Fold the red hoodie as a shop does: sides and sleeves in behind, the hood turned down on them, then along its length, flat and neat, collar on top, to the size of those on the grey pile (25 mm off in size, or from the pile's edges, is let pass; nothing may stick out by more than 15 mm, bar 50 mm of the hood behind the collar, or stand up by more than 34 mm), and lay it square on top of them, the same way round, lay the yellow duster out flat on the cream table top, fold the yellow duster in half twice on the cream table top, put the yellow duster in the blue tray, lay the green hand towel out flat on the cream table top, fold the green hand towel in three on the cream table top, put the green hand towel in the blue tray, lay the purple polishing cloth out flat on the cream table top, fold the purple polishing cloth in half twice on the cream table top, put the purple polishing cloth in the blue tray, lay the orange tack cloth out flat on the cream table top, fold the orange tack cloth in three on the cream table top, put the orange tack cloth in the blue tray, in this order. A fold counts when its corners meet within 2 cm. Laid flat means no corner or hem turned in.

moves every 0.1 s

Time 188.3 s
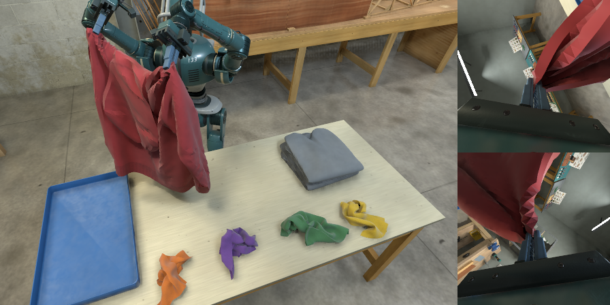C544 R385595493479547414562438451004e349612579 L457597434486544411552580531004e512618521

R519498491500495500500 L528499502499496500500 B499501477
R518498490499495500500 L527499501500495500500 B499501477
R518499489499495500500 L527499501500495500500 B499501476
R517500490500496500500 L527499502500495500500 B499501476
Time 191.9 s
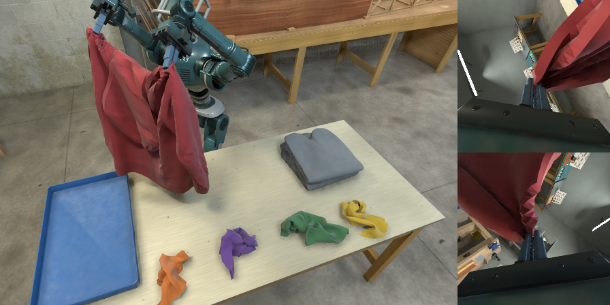C544 R386595494479547414562439451004e367612595 L457597434485543411552580530004e515627501

R514499491500496500500 L523500502500496499500 B499503479
R515499491500496500500 L524499502499496500500 B499503478
R516499490499495500500 L526499501500495500500 B498503477
R516499491499495500500 L525499502500495500500e513502504 B498502477
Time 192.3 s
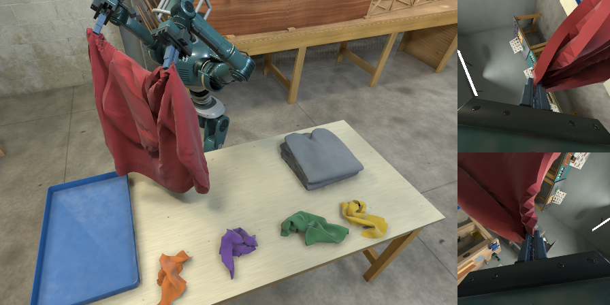C544 R386595493479547414562439451004e372612597 L457597434486544411552580531004e514629497

R515498492499496500500 L525499503499495500500 B499502477
R515498491500496500500 L524499502499496500500 B499503478
R515499490500495500500 L524500500500496499500 B499503478
R515500490499496500500 L523500501500496499500 B499503479
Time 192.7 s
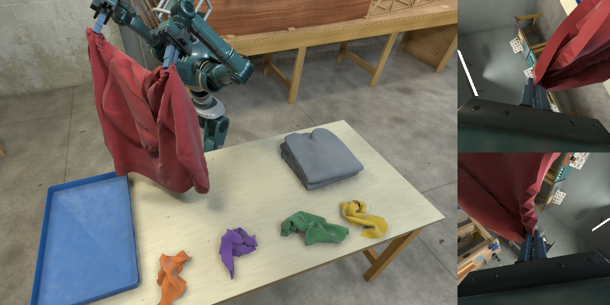C544 R386595493479547414562439451004e376613598 L457597434485543411552580530004e513631494

R513499493499496500500 L521499502500496500500 B499502480
R512499494500496500500 L520498502500496500500 B499502481
R511499493500497500500 L519499502500496500500 B499502482
R511499493500497500500 L517499502499497500500 B499502484
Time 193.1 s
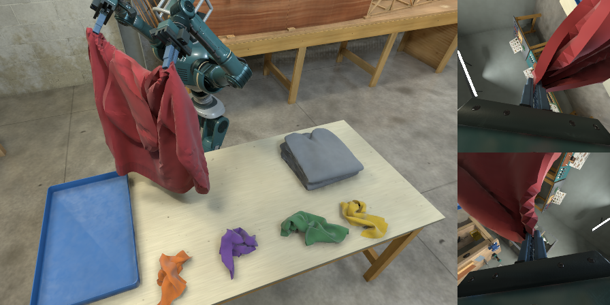C544 R385595494479547414562439451004e380613599 L457597435485544411552580531004e511633490

R509499494499497500500 L515499501499497500500 B499502486
R508499496499498500500 L513499501 B499501489
R506499497 L510499501500498499500 B499501491
R505498498500499500500 L507499501 B499501493
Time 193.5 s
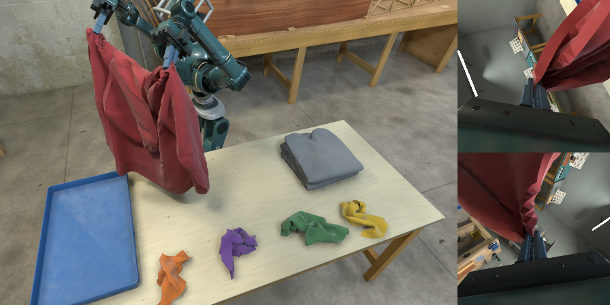C544 R385595494479547414562438451004e383614600 L457597435486543411552580530004e509634488

R503499499 L505499501500499500500 B500501495
R501499500
R500499500499500500500
hold
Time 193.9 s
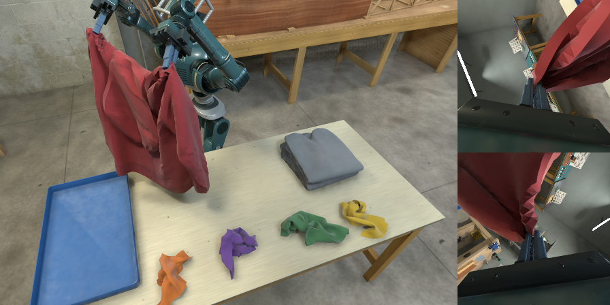C544 R386595493479547414562438451004e383614600 L457597434486544411552580531004e509634488

hold
R501498501500500500500
hold
hold
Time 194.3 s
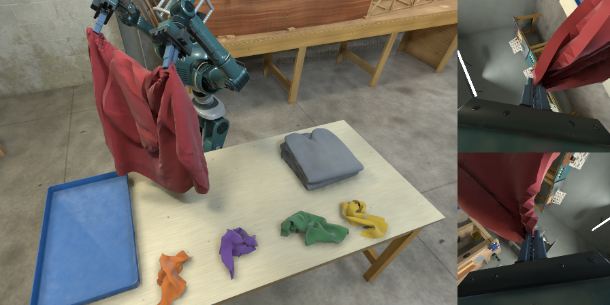C544 R386595493479547414562439451004e384614599 L457597434486544411552580531004e509634488

R500499501
hold
hold
hold
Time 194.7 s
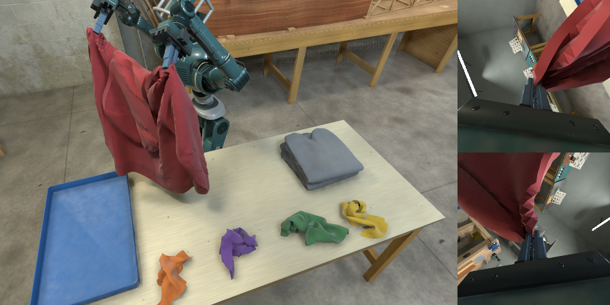C544 R386595494479547414562439451004e384614599 L457597435485544411552580531004e509634488

hold
L499499499
R499499503499502499500 L492499491499502497500
R499498505499504498500 L485499481498505495500
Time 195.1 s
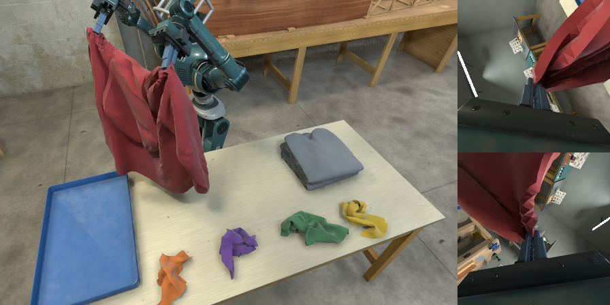C544 R386595494478547414561438451004e383614600 L455597433485544411554579530004e508634488

R499497505499505498500 L481498477497506495500
R499498504499505498500 L482497476496506495500
R499499505499505498500 L482498476496506495500
R499498505499505497500 L481498477496506495500
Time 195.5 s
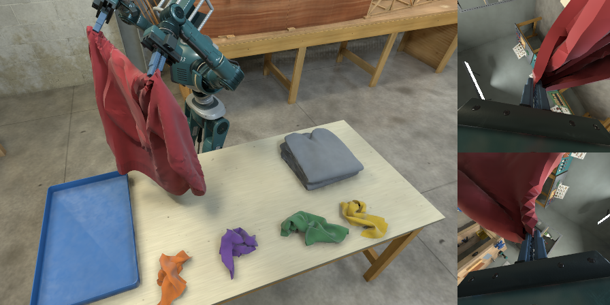C544 R385594496474547416555435447004e384612601 L447597422481542411562575522004e503632487

R499498505499505497500 L481498478497505495500
R500498505499504498500 L482498479497505495500
R500498506499504498500 L482498478496506495500
R499498506499505497500 L481497477496506495500
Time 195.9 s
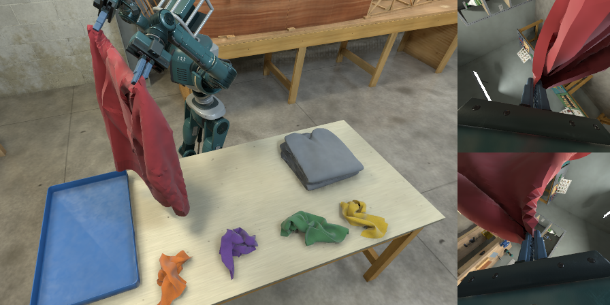C544 R385594498470547417549433444004e384611602 L439597411476540411569571514004e495630486

R499498506499505497500 L481497477496506494500
R498498506499505498500 L481498478496506494500
R498497506498505498500 L481499478497506495500
R499498505499505498500 L482498478497505495500
